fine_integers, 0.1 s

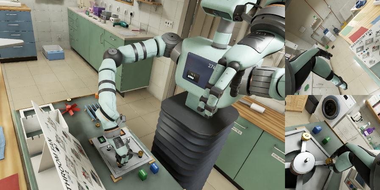R 474 -14 902, 0 -1 -100, 4 100 -1, 5, tips 10 27 104, 14 52 105, 6 36 56. L 511 268 1368, 0 0 -100, -100 0 0, 81, tips 13 10 103, 18 -89 104, 3 -90 105. Base. Camera 797 367 1512, -62 -60 -51, -75 65 14
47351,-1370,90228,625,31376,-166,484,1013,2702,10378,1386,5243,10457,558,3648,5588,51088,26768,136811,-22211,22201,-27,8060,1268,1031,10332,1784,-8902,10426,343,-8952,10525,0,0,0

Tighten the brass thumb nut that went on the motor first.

47439,-1397,90269,3892,31076,-217,34,1986,6593,7983,2084,1633,8155,558,3652,5417,51065,26763,136831,-22219,22209,-13,8060,1268,1031,10332,1784,-8902,10426,343,-8952,10525,5,0,0
